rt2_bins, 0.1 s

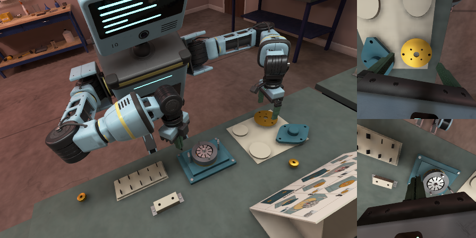R 423 -10 132, 0 0 -100, -56 83 0, 2. L 384 420 78, 0 0 -100, -98 22 0, 110. Base. Camera 883 -104 676, -72 18 -67, 37 91 -16

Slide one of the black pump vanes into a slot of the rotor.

0 133 142 128 128 129 141 255 128 128 128 128 128 128 0 128 128 128
